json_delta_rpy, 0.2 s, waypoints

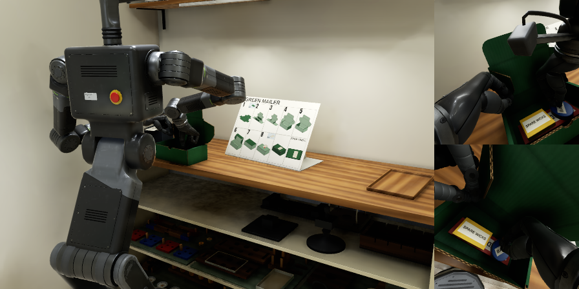R 425 -40 868, -14 6 -99, 93 -33 -15, 0, tips 15 40 124, 23 45 124, 7 47 124, -10 42 56, -22 42 51. L 480 69 929, 23 -54 -81, -80 36 -47, 0, tips 14 -44 123, 23 -49 125, 6 -51 124, -10 -41 57, -22 -41 52. Base. Camera -1230 -869 1367, 90 37 -25, 37 -93 -3

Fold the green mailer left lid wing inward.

{"right": {"position": {"x": -3.7, "y": -0.2, "z": -9.4}, "rotation": {"roll": -0.3, "pitch": 0.6, "yaw": 0.1}, "thumb": {"thumb_x": 2.9, "thumb_y": 19.5, "thumb_z": -7.6}, "index": {"index_x": -1.4, "index_y": -3.8, "index_z": -1.7}, "middle": {"middle_x": -1.2, "middle_y": -5.2, "middle_z": -2.6}, "ring": {"ring_x": 0.0, "ring_y": 1.8, "ring_z": -0.8}, "little": {"little_x": 0.4, "little_y": 0.1, "little_z": 0.0}}, "left": {"position": {"x": 8.4, "y": -17.6, "z": -1.2}, "rotation": {"roll": -5.1, "pitch": -8.5, "yaw": -0.6}, "thumb": {"thumb_x": 2.6, "thumb_y": -15.1, "thumb_z": -6.9}, "index": {"index_x": -2.3, "index_y": 8.0, "index_z": -3.5}, "middle": {"middle_x": -0.4, "middle_y": 6.2, "middle_z": -2.9}, "ring": {"ring_x": -0.7, "ring_y": -0.6, "ring_z": -1.0}, "little": {"little_x": 0.2, "little_y": -0.5, "little_z": -0.2}}}
